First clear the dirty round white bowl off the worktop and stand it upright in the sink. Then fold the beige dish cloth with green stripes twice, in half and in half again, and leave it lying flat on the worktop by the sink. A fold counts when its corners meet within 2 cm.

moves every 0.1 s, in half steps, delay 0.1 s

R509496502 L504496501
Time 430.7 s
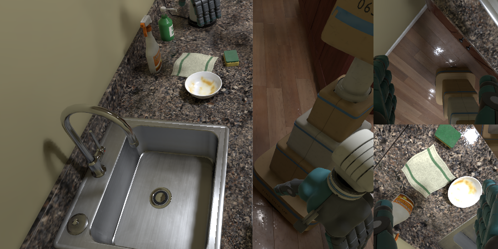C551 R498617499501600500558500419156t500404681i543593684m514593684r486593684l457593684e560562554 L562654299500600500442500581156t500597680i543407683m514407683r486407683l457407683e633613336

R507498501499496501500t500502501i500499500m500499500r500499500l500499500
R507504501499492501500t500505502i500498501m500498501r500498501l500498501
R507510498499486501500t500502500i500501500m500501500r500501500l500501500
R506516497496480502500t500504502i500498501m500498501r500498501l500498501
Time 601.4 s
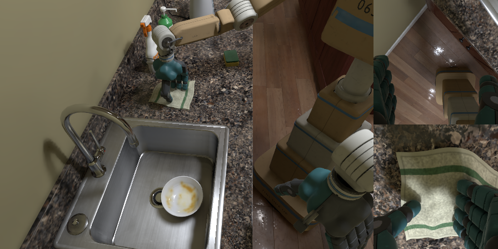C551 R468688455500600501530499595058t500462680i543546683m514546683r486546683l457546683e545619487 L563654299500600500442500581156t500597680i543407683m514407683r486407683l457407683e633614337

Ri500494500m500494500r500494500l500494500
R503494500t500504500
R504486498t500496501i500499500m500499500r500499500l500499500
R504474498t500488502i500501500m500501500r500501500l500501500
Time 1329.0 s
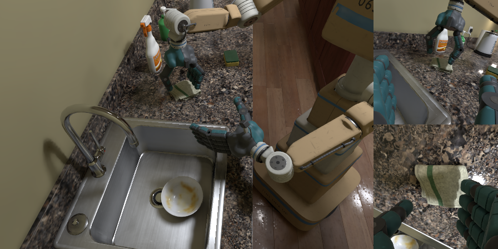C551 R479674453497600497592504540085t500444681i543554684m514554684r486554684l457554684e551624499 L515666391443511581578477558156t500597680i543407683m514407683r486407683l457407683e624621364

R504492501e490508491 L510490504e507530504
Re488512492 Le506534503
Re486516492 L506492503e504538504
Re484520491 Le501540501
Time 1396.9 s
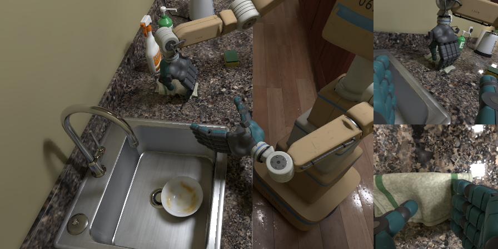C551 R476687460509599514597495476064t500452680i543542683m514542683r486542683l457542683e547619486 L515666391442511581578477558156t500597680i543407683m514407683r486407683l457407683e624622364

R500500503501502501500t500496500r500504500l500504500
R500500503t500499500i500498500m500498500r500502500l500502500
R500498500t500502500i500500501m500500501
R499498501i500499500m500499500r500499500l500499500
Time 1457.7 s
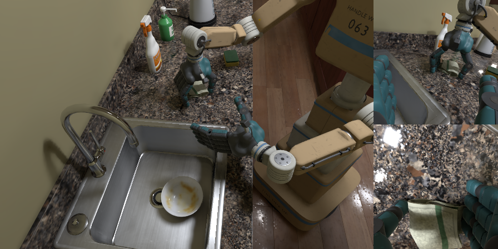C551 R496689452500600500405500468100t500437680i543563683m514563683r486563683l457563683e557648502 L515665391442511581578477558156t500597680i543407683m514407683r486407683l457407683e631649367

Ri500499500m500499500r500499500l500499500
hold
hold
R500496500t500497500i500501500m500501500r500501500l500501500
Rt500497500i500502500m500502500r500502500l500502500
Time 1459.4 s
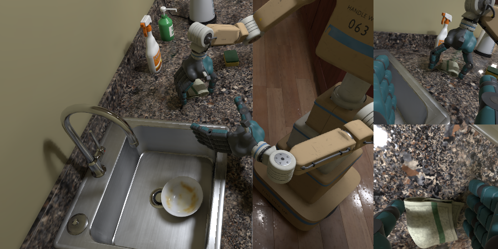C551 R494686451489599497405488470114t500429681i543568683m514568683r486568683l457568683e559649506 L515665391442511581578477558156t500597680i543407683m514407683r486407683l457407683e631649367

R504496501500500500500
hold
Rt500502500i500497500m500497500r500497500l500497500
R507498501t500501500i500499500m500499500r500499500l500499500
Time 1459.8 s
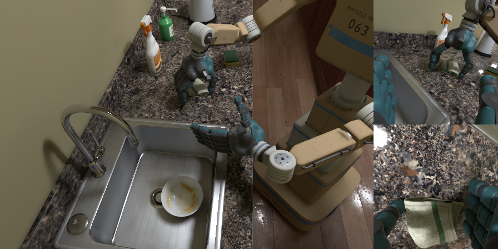C551 R494686451488599496405488470114t500429681i543569683m514569683r486569683l457569683e559649506 L515665391442511581578477558156t500597680i543407683m514407683r486407683l457407683e631649367

R511498502500498500500t500506500i500497500m500497500r500497500l500497500
R511498502t500504500i500496500m500496500r500496500l500496500
R507500501501498499500t500504500i500495500m500495500r500495500l500495500
R506502500504498493500t500501500i500499500m500499500r500499500l500499500
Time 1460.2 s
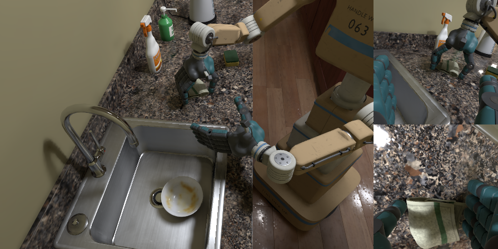C551 R496687452489599496406488469108t500432681i543566683m514566683r486566683l457566683e560650507 L515665391442511581578477558156t500597680i543407683m514407683r486407683l457407683e631649367

R503504500505500488500t500506500i500498500m500498500r500498500l500498500
R501504499504500487500t500501500i500498500m500498500r500498500l500498500
R503502500502500489500t500503500
R503500500503500494500t500507500i500495500m500495500r500495500l500495500
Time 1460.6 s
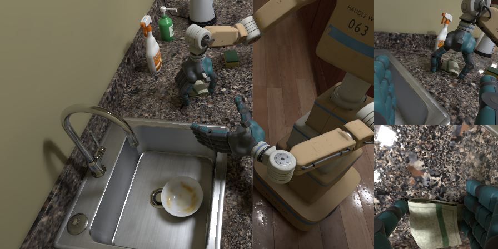C551 R496688452496600499405496468103t500435681i543563683m514563683r486563683l457563683e558649504 L515665391442511581578477559156t500597680i543407683m514407683r486407683l457407683e631649367

R503498500503500497500t500511500i500495500m500495500r500495500l500495500
Rt500499500i500499500m500499500r500499500l500499500
Rt500497500i500502500m500502500r500502500l500502500
hold
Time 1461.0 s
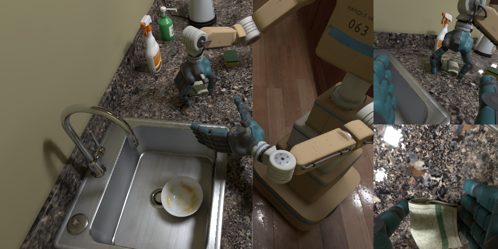C551 R496689452500600501405500468093t500441681i543559683m514559683r486559683l457559683e557648502 L515665391442511581578477559156t500597680i543407683m514407683r486407683l457407683e631649367

Rr500503500
hold
hold
R506496500r500501500
Rt500503500i500498500m500498500r500498500l500498500
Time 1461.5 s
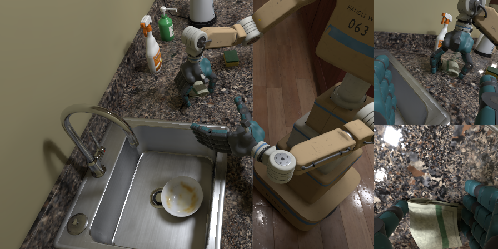C551 R496689452500600501405500468099t500437681i543561683m514561683r486561683l457561683e557648502 L515665391442511581578477558156t500597680i543407683m514407683r486407683l457407683e631649367

R507496501t500508500i500496500m500496500r500496500l500496500
R507496501500498500500t500515499i500493500m500493500r500493500l500493500
R507496501t500523498i500489500m500489500r500489500l500489500
R507496501i500489500m500489500r500489500l500489500
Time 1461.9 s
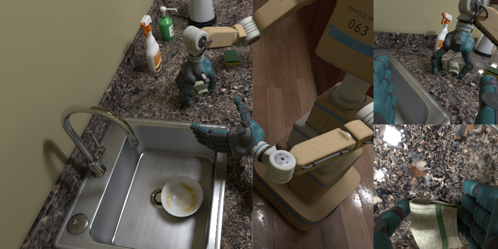C551 R497689452499600501406500467082t500448680i543555683m514555683r486555683l457555683e558648502 L515665391442511581578477558156t500597680i543407683m514407683r486407683l457407683e631649367

R508496500i500490500m500490500r500490500l500490500
R508496500499498501500i500492500m500492500r500492500l500492500
Rt500499500i500497500m500497500r500497500l500497500
R504496501t500495501
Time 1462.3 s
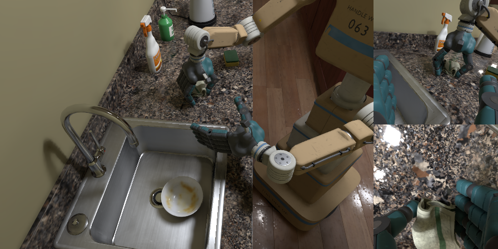C551 R498689452499600500406499466060t500460679i543546683m514546683r486546683l457546683e558649503 L515665391442511581578477558156t500597680i543407683m514407683r486407683l457407683e631649367

R504494501t500486501i500506500m500506500r500506500l500506500
R507494501t500487501r500507500
hold
Rr500503500
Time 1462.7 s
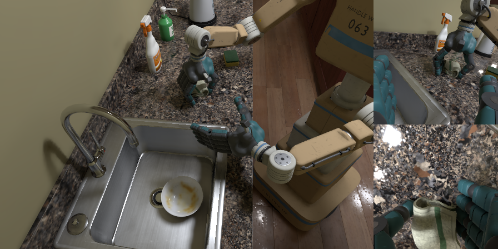C551 R498688452499600500406499466075t500449680i543550683m514550683r486550683l457550683e559649503 L515665391442511581578477558156t500597680i543407683m514407683r486407683l457407683e631649367

Ri500501500m500501500r500501500l500501500
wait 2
R499496499500500503500t500497500i500503500m500503500r500503500l500503500
R496494499499500504500
R496490499497502506500t500492500i500508500m500508500r500508500l500508500
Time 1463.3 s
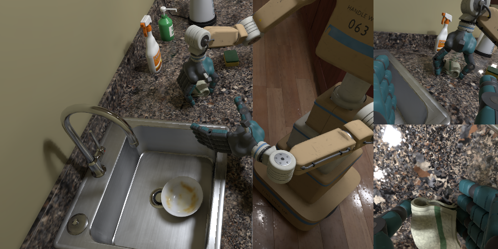C551 R498688452498600500406498466080t500446680i543551683m514551683r486551683l457551683e559649503 L515665391442511581578477558156t500597680i543407683m514407683r486407683l457407683e631649367

R494488500498504509500t500497500i500502500m500502500r500502500l500502500
R497482500495502512500t500493500i500506500m500506500r500506500l500506500
R501476499495502514500t500497500i500502500m500502500r500502500l500502500
R507472501495500514500t500496500i500504500m500504500r500504500l500504500
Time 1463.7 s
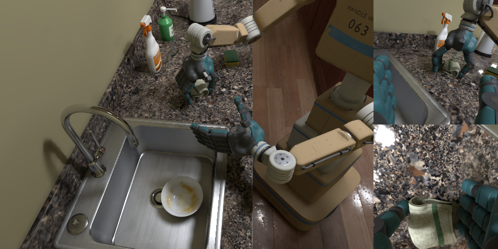C551 R496687452492600498406492468090t500441680i543557683m514557683r486557683l457557683e559649506 L515665391442511581578477558156t500597680i543407683m514407683r486407683l457407683e631649367

R510474504496500513500t500502500i500497500m500497500r500497500l500497500
R510482507496500510500t500504500i500498500m500498500r500498500l500498500
R510492507496502510500t500502500
R510496509496504510500t500505500i500495500m500495500r500495500l500495500
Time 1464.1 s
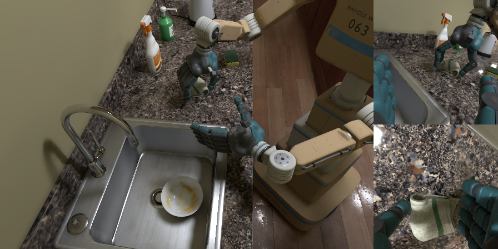C551 R497682452482598495407482469092t500440680i543557684m514557684r486557684l457557684e561649511 L515665391442511581578477558156t500597680i543407683m514407683r486407683l457407683e631649367

R510496512498504509500t500508500i500492500m500492500r500492500l500492500
R511496518498506509500t500512500i500488500m500488500r500488500l500488500
R511498521498506509500t500512500i500488500m500488500r500488500l500488500
R514498521499504507500t500512500i500488500m500488500r500488500l500488500
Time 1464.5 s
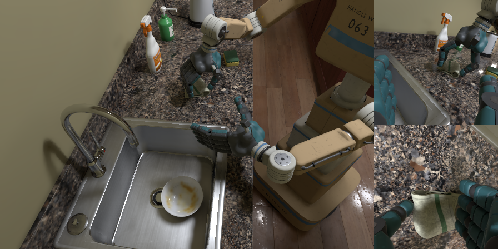C551 R499682455475597493407474472078t500446680i543550684m514550684r486550684l457550684e565650517 L515665391442511581578477558156t500597680i543407683m514407683r486407683l457407683e631649367

R512496517497504506500t500504500i500499500m500499500r500499500l500499500
R512496514t500511498i500496499m500496499r500496499l500496499
R509496511500502503500t500504500i500496500m500496500r500496500l500496500
R506496505t500505500
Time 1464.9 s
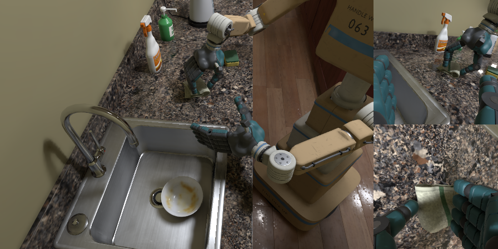C551 R501682459471595492408470476061t500455680i543542683m514542683r486542683l457542683e568649524 L515665391442511581578477558156t500597680i543407683m514407683r486407683l457407683e631649367

Rt500501500i500500501m500500501r500500501l500500501
Rt500509499i500497500m500497500r500497500l500497500
Rt500502501i500498500m500498500r500498500l500498500
Rt500504499i500497499m500497499r500497499l500497499
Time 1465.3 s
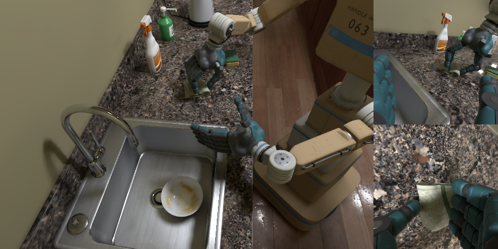C551 R501682460470595493408469476053t500460680i543538684m514538684r486538684l457538684e569649525 L515665391442511581578477558156t500597680i543407683m514407683r486407683l457407683e631649367

Rt500498501i500499500m500499500r500499500l500499500
L504498501
R503498500e505494491 Le490474496
Rt500499500e514490488 Le488460495
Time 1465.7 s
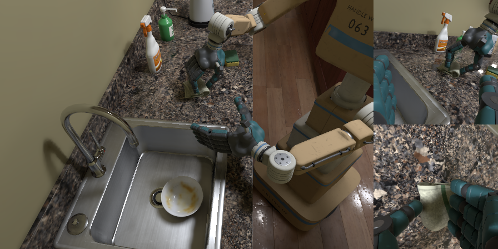C551 R501682460470595493408469476049t500462680i543536684m514536684r486536684l457536684e569649525 L515666391442511581578477558156t500597680i543407683m514407683r486407683l457407683e631649367

Re516486485 Le486450492
Re518484484 Le484446491
Re519482485 Le481438491
Re519480485 Le478436491
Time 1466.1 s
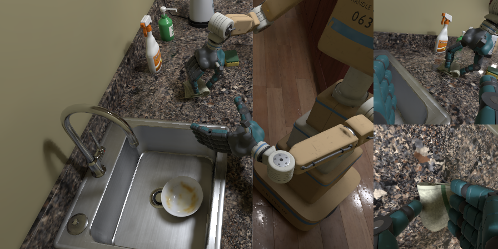C551 R501682460470595493408469476049t500461680i543536684m514536684r486536684l457536684e573647523 L515665391442511581578477558156t500597680i543407683m514407683r486407683l457407683e630641367

Re509490490 Le483458492
Re512484487 L507496501e481446491
R503492500e516474485 Le471424487
R503494500e514478485 L507494501e467422486
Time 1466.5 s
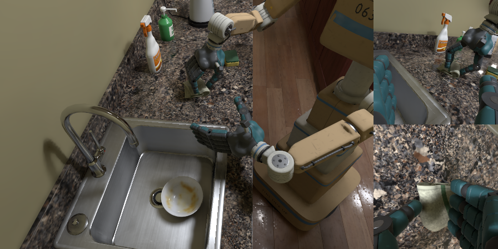C551 R501682460470595493408469476049t500461680i543536684m514536684r486536684l457536684e576643522 L515665391442510581578477558156t500597680i543407683m514407683r486407683l457407683e628633366

Le471442490
hold
hold
hold
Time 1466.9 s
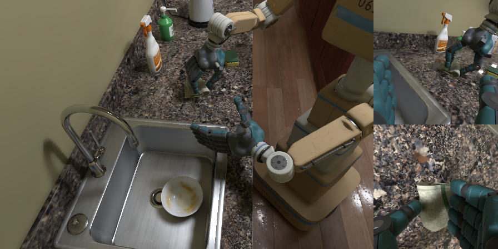C551 R501682460470595493408469476049t500461680i543536684m514536684r486536684l457536684e579640520 L515666391442511581578477558156t500597680i543407683m514407683r486407683l457407683e624623364

hold
hold
R506496500i500499500m500499500r500499500l500499500
R506498500t500502500i500498500m500498500r500498500l500498500
R506502500t500503500
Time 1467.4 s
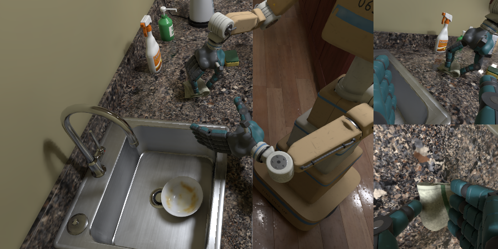C551 R501682460470595493408469476049t500461680i543536684m514536684r486536684l457536684e579640520 L515666391442511581578477558156t500597680i543407683m514407683r486407683l457407683e624624364

R506504500t500502500i500498500m500498500r500498500l500498500
R508506500499500499500t500502500
R510506501t500507498i500496499m500496499r500496499l500496499
R507506501t500513497i500494499m500494499r500494499l500494499
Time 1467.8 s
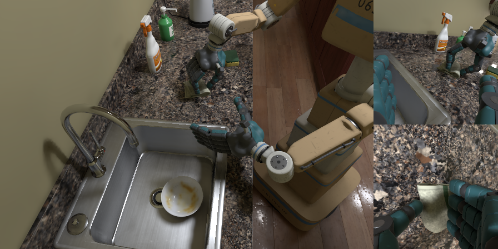C551 R502684460471595493408470476045t500463680i543534684m514534684r486534684l457534684e580641520 L515666391442511581578477558156t500597680i543407683m514407683r486407683l457407683e624624364

R504504501500500497500t500516495i500493498m500493498r500493498l500493498
R504504501501500493500t500514497i500494499m500494499r500494499l500494499
R503502500502500491500t500508498i500495499m500495499r500495499l500495499
R501502499503500494500t500503500i500497500m500497500r500497500l500497500
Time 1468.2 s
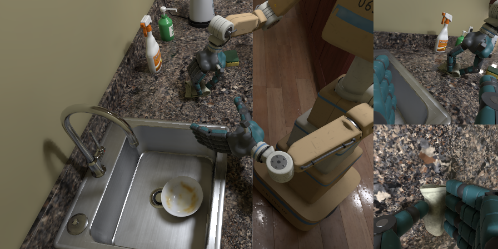C551 R503686460473596493407472476026t500476677i543527682m514527682r486527682l457527682e580641520 L515666391442511581578477558156t500597680i543407683m514407683r486407683l457407683e624624364

R501500499501500496500t500499502i500498501m500498501r500498501l500498501
R503500500501500493500t500496502
R501500501502500491500t500496502i500500501m500500501r500500501l500500501
Rt500497502
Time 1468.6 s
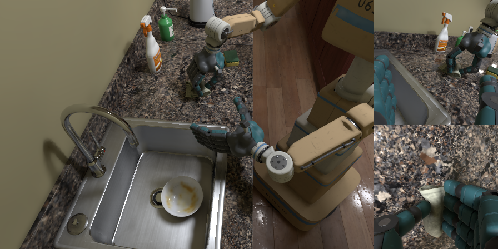C551 R503687460479598494406478475022t500477678i543525683m514525683r486525683l457525683e577640518 L515666391442511581578477558156t500597680i543407683m514407683r486407683l457407683e624624364

R503500500t500497501
Rt500497501
hold
Rt500498501
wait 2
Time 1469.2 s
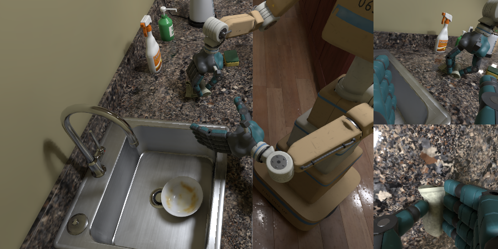C551 R503687460480598495405479475027t500473680i543525683m514525683r486525683l457525683e577640517 L515666391442511581578477558156t500597680i543407683m514407683r486407683l457407683e624624364

R506500500t500498500i500501500m500501500r500501500l500501500
R507500501499500501500t500499500
R509500502
R509500502500500503500t500501500i500498500m500498500r500498500l500498500
R509500502499500504500t500503499i500499500m500499500r500499500l500499500
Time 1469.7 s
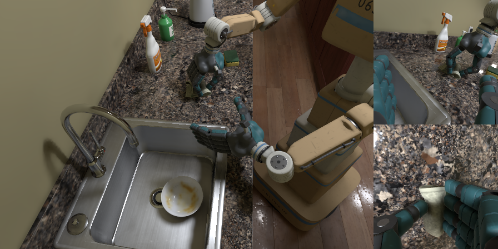C551 R503687460479598494406478475028t500472680i543526683m514526683r486526683l457526683e577641518 L515666391442511581578477558156t500597680i543407683m514407683r486407683l457407683e624624364

R509500502t500508498i500497500m500497500r500497500l500497500
R509500502497500503500t500514496i500495499m500495499r500495499l500495499
R509500502499500504500t500517494i500492498m500492498r500492498l500492498
R510500504499500504500t500516494i500492498m500492498r500492498l500492498
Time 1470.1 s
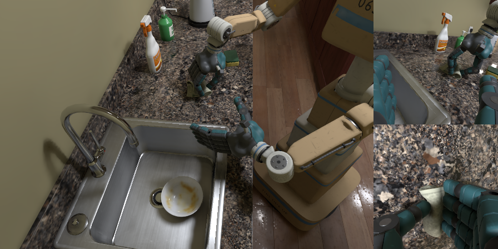C551 R504687460476597493406475475018t500479678i543523683m514523683r486523683l457523683e580641519 L515666391442511581578477558156t500597680i543407683m514407683r486407683l457407683e624624364

R510500504499500504500t500511496i500493498m500493498r500493498l500493498
R509498502499502504500t500507498i500495499m500495499r500495499l500495499
R507498501499502504500t500505499
hold
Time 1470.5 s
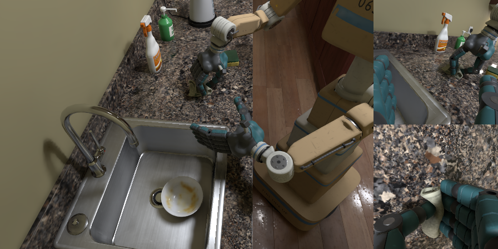C551 R505687461472596493407471476006t500486676i543519682m514519682r486519682l457519682e582642521 L515666391442511581578477558156t500597680i543407683m514407683r486407683l457407683e624624364

Rt500503500i500497500m500497500r500497500l500497500
Rt500502500
Rt500506498i500496499m500496499r500496499l500496499
Rt500506498i500495499m500495499r500495499l500495499
Rt500511496i500493498m500493498r500493498l500493498
hold
Rt500512496i500493498m500493498r500493498l500493498
Rt500512495i500493498m500493498r500493498l500493498
hold
Rt500512495i500492498m500492498r500492498l500492498
hold
R506500500
Rt500513494i500492497m500492497r500492497l500492497
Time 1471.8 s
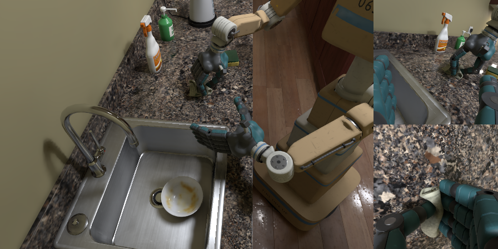C551 R505687461471595493408470476004t500487677i543517683m514517683r486517683l457517683e583642521 L515666391442511581578477558156t500597680i543407683m514407683r486407683l457407683e624624364

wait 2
R501494501500500497500
R501490501500502494500
R499484501501504493500
R497476500502504491500
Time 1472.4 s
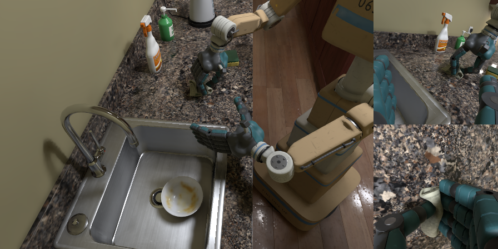C551 R505686461474596493407473477004t500486677i543516683m514516683r486516683l457516683e581641521 L515666391442511581578477558156t500597680i543407683m514407683r486407683l457407683e624624364

R497470497502506489500
R496468496501506487500
R494466497501506487500
R494464497501508490500
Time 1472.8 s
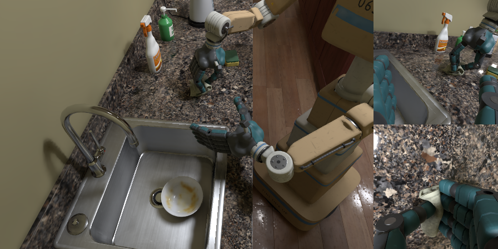C551 R504681461480598495404480480004t500486677i543516683m514516683r486516683l457516683e575638520 L515666391442511581578477558156t500597680i543407683m514407683r486407683l457407683e624624364

R497464494501510493500
R498466493500510494500
R500468492498510496500
R501468490498510496500
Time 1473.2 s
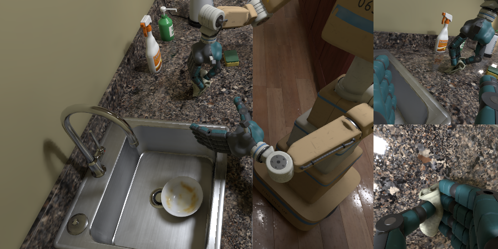C551 R503675460486599496402486487004t500486677i543516683m514516683r486516683l457516683e568634518 L515666391442511581578477558156t500597680i543407683m514407683r486407683l457407683e625624364

R502468491501510496500
R500468492500510494500
R500468492497512494500
R501468490497512494500
